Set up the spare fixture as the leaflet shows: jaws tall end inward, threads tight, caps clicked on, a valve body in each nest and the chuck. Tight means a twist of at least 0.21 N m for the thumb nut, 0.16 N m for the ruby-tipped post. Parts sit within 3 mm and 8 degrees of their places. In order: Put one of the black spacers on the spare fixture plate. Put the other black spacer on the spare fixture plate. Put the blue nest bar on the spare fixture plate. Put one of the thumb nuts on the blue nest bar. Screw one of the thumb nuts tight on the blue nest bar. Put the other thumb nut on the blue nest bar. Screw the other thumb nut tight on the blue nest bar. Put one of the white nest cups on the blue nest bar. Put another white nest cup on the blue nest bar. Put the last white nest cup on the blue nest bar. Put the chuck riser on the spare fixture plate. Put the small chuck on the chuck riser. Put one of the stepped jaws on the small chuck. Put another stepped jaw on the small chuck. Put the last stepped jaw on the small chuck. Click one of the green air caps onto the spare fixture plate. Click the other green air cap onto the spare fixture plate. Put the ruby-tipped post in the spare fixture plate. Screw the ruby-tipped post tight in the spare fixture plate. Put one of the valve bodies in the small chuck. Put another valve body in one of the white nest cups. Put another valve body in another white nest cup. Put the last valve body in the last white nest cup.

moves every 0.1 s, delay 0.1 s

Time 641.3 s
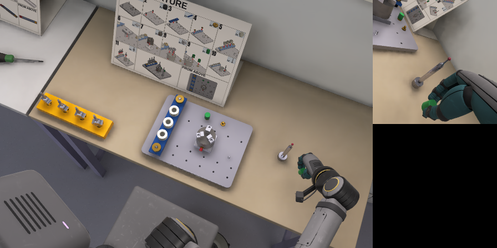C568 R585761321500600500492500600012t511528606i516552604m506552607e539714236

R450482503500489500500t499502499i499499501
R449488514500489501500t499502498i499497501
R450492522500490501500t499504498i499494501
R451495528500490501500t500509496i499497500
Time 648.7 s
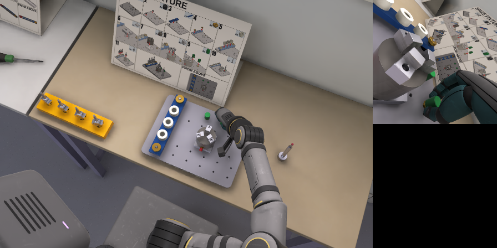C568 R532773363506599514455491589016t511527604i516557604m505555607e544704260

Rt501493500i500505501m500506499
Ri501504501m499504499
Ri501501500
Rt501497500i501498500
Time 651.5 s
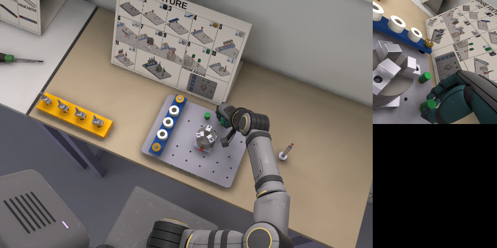C568 R532770364500600500455500589013t513524605i518550606m503549606e545705266

Rt505537480i498477488m501487493
Rt504532483i498480490m501488494
Rt503526489i497484493m500489495
Rt502525489
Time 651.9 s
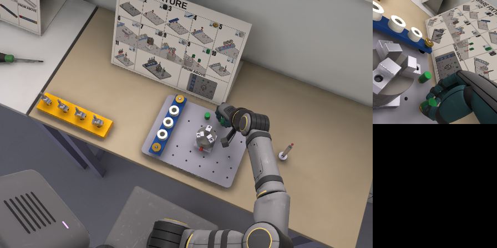C568 R532770364500600500455500589008t513528604i519549605m504550605e545705266

hold
Rm501490495
hold
hold
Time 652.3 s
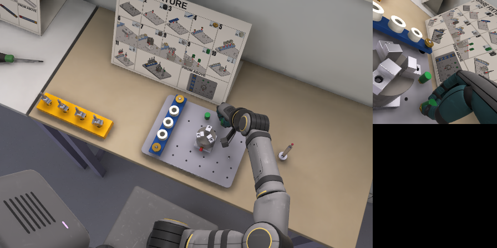C568 R532770364500600500455500589009t514528604i514550605m502548605e545705266

hold
Rt499526489i503482492m502492496
R501501501
R501503501
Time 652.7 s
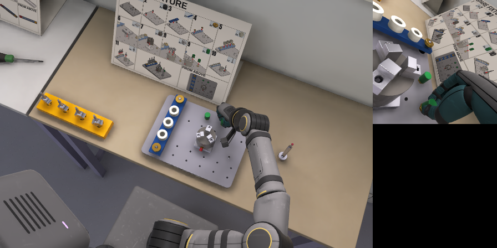C568 R532770364500600500455500589008t515528604i517550605m502548605e545705266

R500503501t501526487i494491496m501487493
R500504501t503529485m501484492
R500505501t504532482i495490495m501482490
R502506503t506532481i497486492m501480489
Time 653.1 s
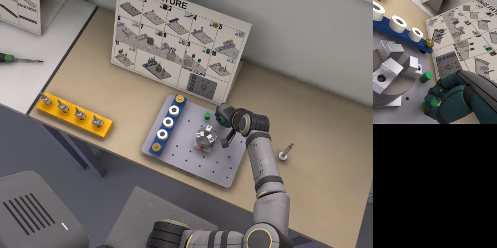C568 R531771363500600500455500589005t510530603i520544603m504552606e545705266

R502507503t507532482
Rm503480489
R504507504i498483490m504484492
hold
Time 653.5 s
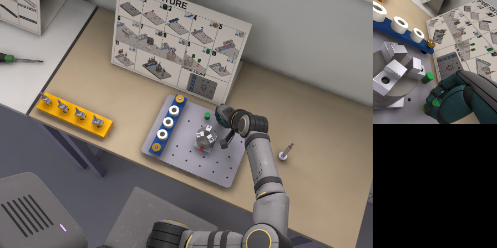C568 R531771363500600500455499589005t510530603i518544603m501552606e545705266

hold
hold
hold
hold
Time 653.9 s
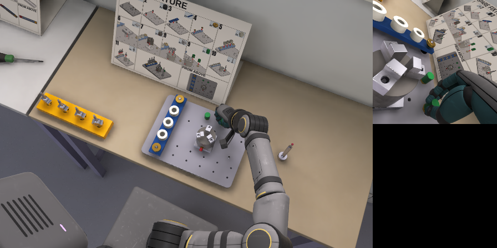C568 R531771363500600500455500589005t510530603i518543602m507553606e545706266

Rt504518493i499492496m498491496
R504504503t500501500i500500501m499500500
R504503503t500499500i500501500m500501500
R504502503t500499500i499502500m501502500
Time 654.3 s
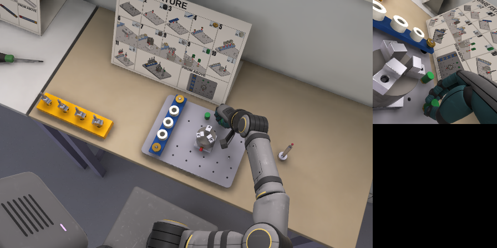C568 R531772363500600500455499589007t510528604i519543603m506553606e546706266

R504500503t500500499i500503500m501502500
R504499502t500499499i500504501m501503500
R504498502t501493500i501513503m500507500
R503497502t502492500i499516502m498505499
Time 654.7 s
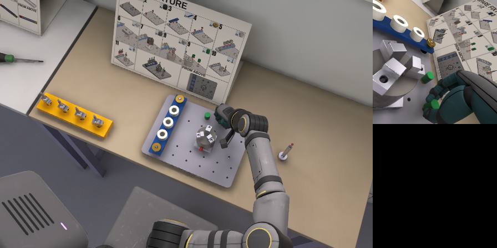C568 R531771364500600500455500589014t510525603i519547603m507556606e545706266

Rt502493501i498516501
R500497501t501498501i498506501m497500500
Ri499500501m498500500
Ri500497500
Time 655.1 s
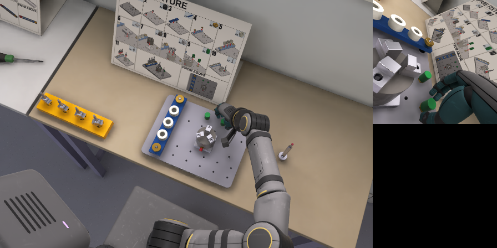C568 R532771364500600500455500589031t512518604i518562605m504560606e545705266

hold
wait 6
R500501499
R500501498
hold
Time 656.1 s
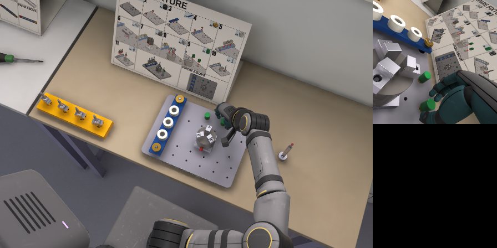C568 R532771364500600500455500589029t512519605i518560605m503560605e545705266

hold
R500500500499499500500
R500500500
hold
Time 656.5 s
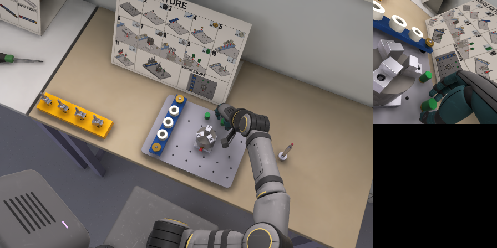C568 R532771364500600500455500589029t512519605i518560605m503560605e545705265

R500500500500500500500
Rt502512500i500492500m500491500
hold
Rt501510500i500493500
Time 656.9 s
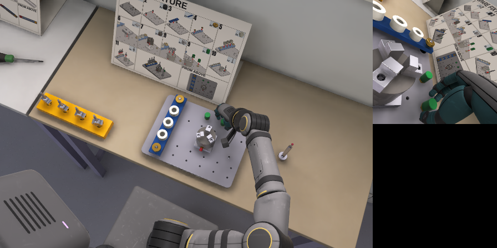C568 R532771364500600500455500589020t513524605i518556605m503556606e545705266

hold
Rt500507499i500498500m500497499
Rt500510498i499497500m500496498
Rt500513496i499496499m500495497
Rt500515495i499494499m501494497
Rt500514495
Ri500493498m501493497
hold
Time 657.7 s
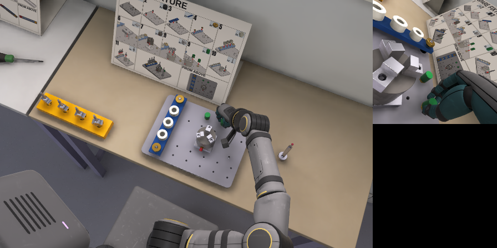C568 R532771364500600500455500589010t513529605i518551606m504552605e545705266

hold
hold
R500501500
R500502500
R500503500
R500504500
hold
R500504500
hold
R500504500
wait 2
R500503500
R500502500
R500500500
R500499500
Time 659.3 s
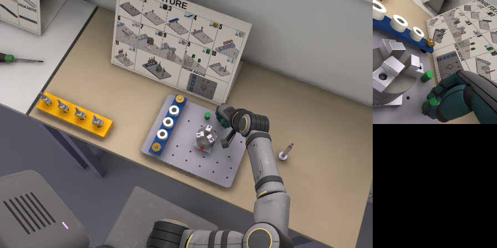C568 R532771363500600500455500589010t513529605i518551606m504552605e545705266

R500499500
R500498501
hold
R500497501
hold
hold
R500498500
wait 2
Rt498502500i500500499m500499500
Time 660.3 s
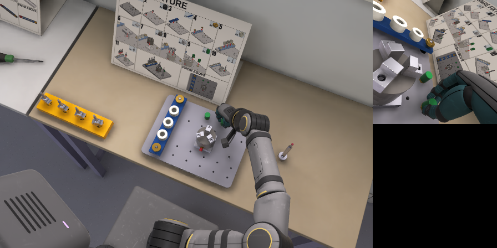C568 R532771364500600500455500589010t513529605i518551606m504552605e545705266

Rt499501500i500500499
Rt500500499i500501500m500501500
R501499500t500500499
Rt500499499i500502500m500502499
Rt500498500i500502500m500502499
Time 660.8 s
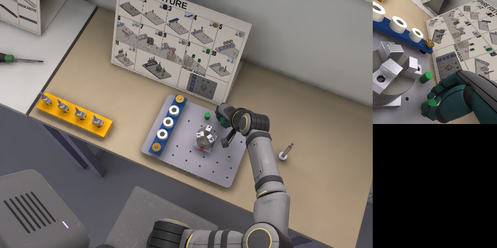C568 R532770364500600500455500589014t513527605i518553606m504554606e545705266

Rt500493500i500505500m500505500
Rt500489500i500510500m500510500
Rt500491500i500508500m500508500
Rm500504500
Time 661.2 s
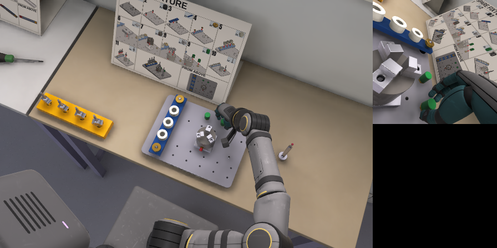C568 R532770364500600500455500589029t513519605i518560606m504561605e545705265

Rt500499500
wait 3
R500496500t500499500i500501500m500501500
R500491500
R500483500
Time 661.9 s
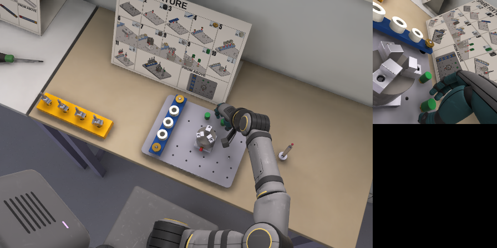C568 R532770364500600500455500589035t513516605i518563606m504563605e545705265

R501478500500499500500
R500471501
R500466500500498500500
R503459499500498500500
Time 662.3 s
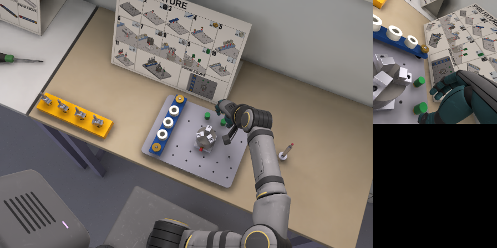C568 R532762363500600500454500589036t513515605i518564606m504564605e544704265

R507454496500496500500
R518455490500494500500
R529460485500491501500
R540470479500489501500
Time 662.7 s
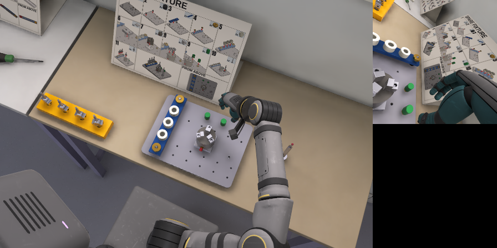C568 R535748362500600500450500587036t513515605i518564606m504564605e543702263

R546479476500488501500e513518496
R549486474499488500500
R550490472499488500500
R551491472499488499500
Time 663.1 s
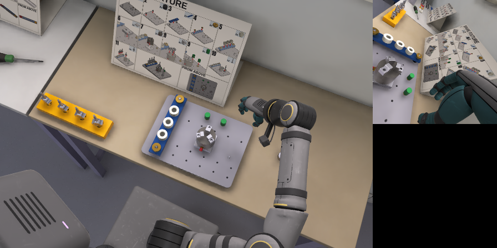C568 R549741354499600500439499579036t513515605i518564606m504564605e546707261

R551492472500487500500
R550494472500487499500
R549499472499487500500
R545509474499488500500
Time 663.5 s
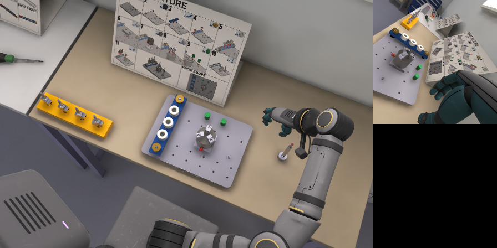C568 R567738344500600501427499569036t513515605i518564606m504564605e550713264

R538520478499490500500
R526530486
R514535492499496499500
R505534497
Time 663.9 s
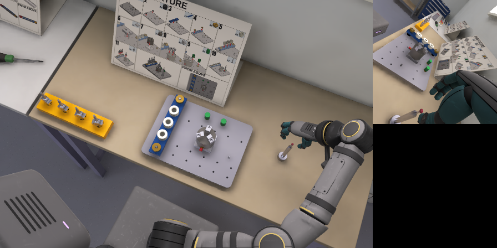C568 R577744338499600500422499562036t513515605i518564606m504564605e552717266

R501530499
R500524500
R500518500
hold
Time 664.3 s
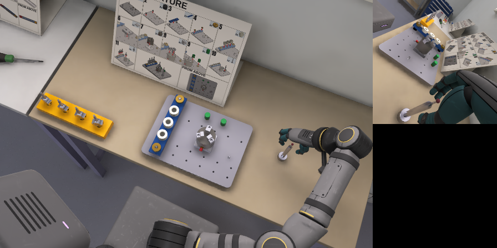C568 R578755337500600500421500561036t513515605i518564606m504564605e554721263

R500505500
hold
hold
hold
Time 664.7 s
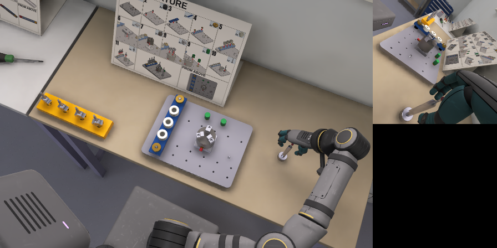C568 R578756337500600500421500561036t513515605i518564606m504564605e554722263

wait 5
R500501501
R500504501501501500500
R500506500
R500508500
R500507500
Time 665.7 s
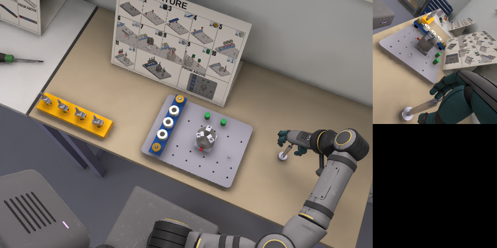C568 R578757337500600500421500562036t513515605i518564606m504564605e554722262

R500506500
R500504500
hold
hold
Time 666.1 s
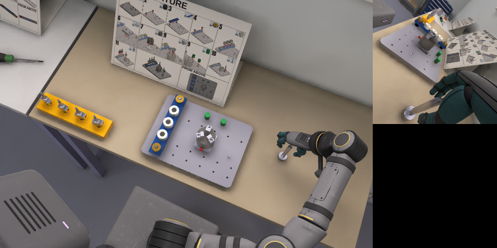C568 R578759337500600501421500562036t513515605i518564606m504564605e554723262

hold
Rt501508500i500494500m500494500
Rt501513500i500494501m499493502
Rt501513500i500494501m499493501
Rt501510500i500493500m500492500
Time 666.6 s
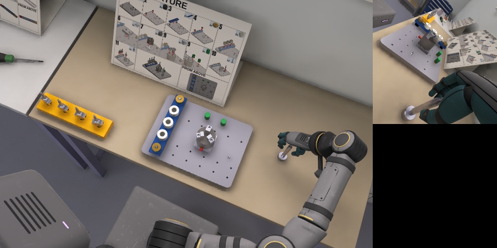C568 R578759337500600501421500562023t514524605i518559606m503559606e554723262

Ri500491499m500491499
Ri500492499
R500500501
Rt500502499
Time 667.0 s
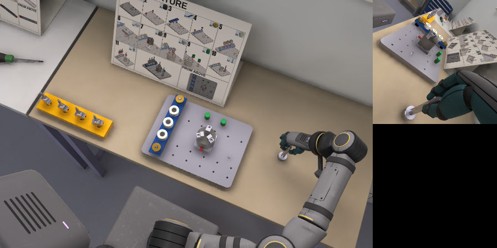C568 R578759337500600501421500562007t514530605i518550606m503550606e554723262

Rt499504498i499498499
Rt499505498i499497499
Rt499506498
Rt499507498i499496499m501499499
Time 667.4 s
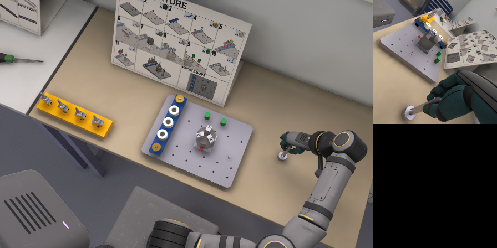C568 R578760337500600501421500562005t514531604i517550605m503549606e554723262

Rt499508497m502499498
Rt499508498i500495499
Rt499509497i501494498m501497497
hold
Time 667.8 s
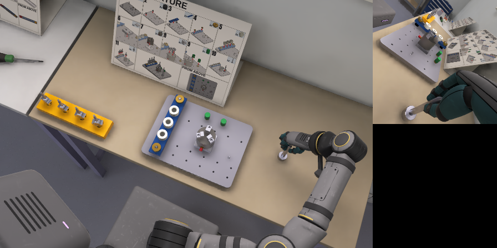C568 R578760337500600501421500562005t513532604i518549606m505551605e554723262

hold
hold
hold
R499496500500499500500
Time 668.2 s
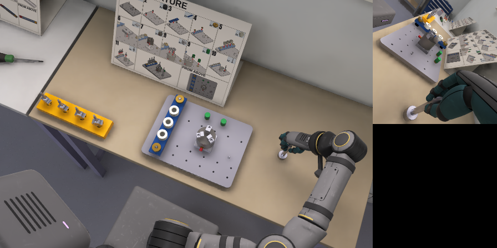C568 R578760337500600500421500562004t511532604i519548605m505551604e554723262

R498492500
R497485500500497500500
R496480500500496500500
R493474500500494500500
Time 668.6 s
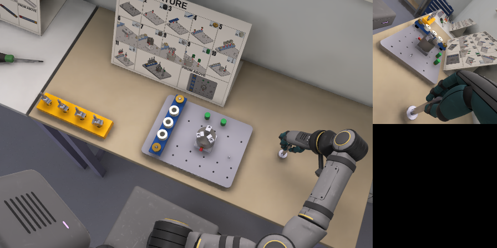C568 R577756337500600500420500560004t511532604i519548605m505551604e554722263

R489471500500491500500
R481473499500487500500
R473480499499483501500
R465488499499480501500
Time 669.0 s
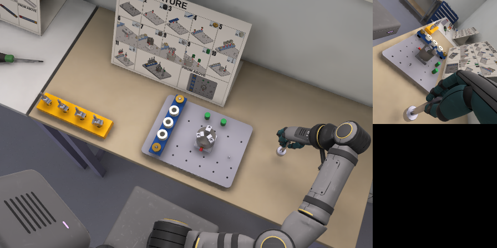C568 R572748337500600501413500549004t511533604i519548605m505551604e553719265

R461493499499478501500
R459496498499478500500e496492500
R459498498499477500500e494487500
R458499498499477501500
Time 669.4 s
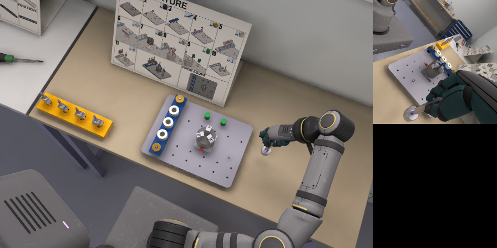C568 R559746337500600499404500527004t511533604i519548605m505551604e552716265

R459499498499477501500
R460499498499478501500
R462498498499479501500
R465499498500481501500
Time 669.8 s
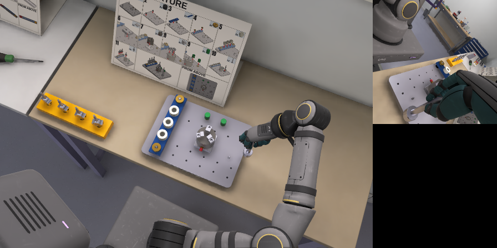C568 R546746336500600498400500502004t511533604i519548605m505551604e551714266

R470501499500484501500
R477507499500488500500
R485512500500492500500
R492514500
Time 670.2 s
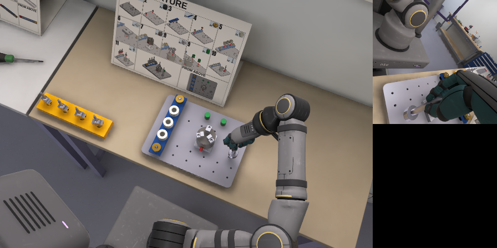C568 R538748335500600498401500486004t511533604i519548605m505551604e551714267

R497513500
hold
hold
hold
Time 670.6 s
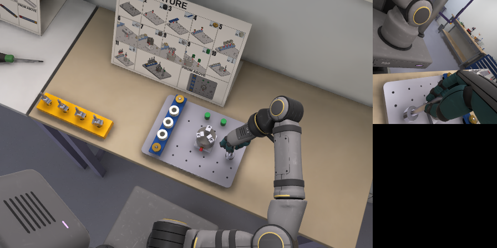C568 R537751335500600498401499485004t511533604i519548605m505551604e552715267

hold
hold
hold
hold
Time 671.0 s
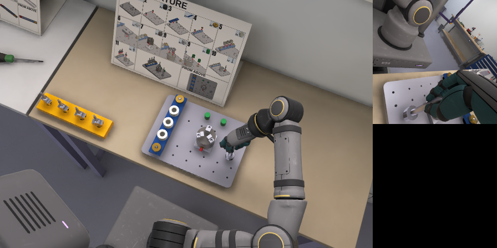C568 R537751335500600498401499485004t511533604i519548605m505551604e552715267

hold
hold
R500500500499499500500
R500501500
R500502500
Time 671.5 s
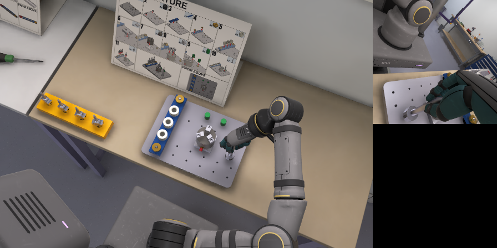C568 R537751335500600498401499484004t511533604i519548605m505551604e552715267

R500502500
R500502500
R500502500
R500502500
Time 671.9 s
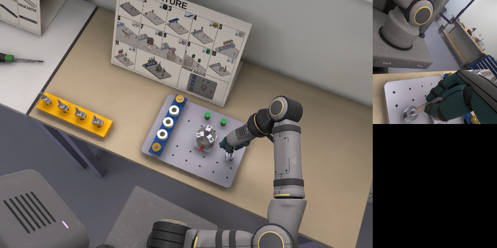C568 R537752335500600497401499484004t511533604i519548605m505551604e552716267

R500502500
R500502500
hold
R500501500
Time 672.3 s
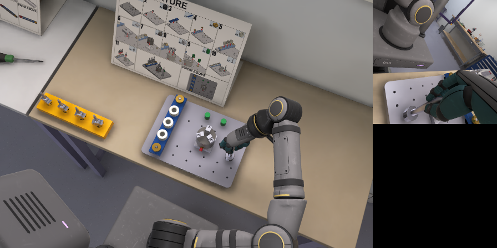C568 R537753335500600497401499484004t511533604i519548605m505551604e552716267

R500501500
hold
hold
hold
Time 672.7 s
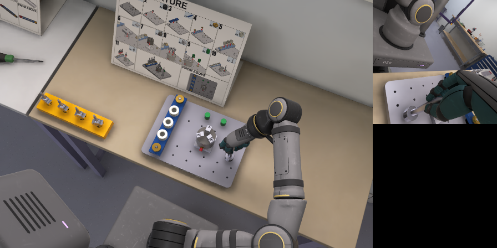C568 R537754335500600497401499484004t511533604i519548605m505551604e552716267

R500500501
R500500501500501501500
R500501501
R500501501
R500501501
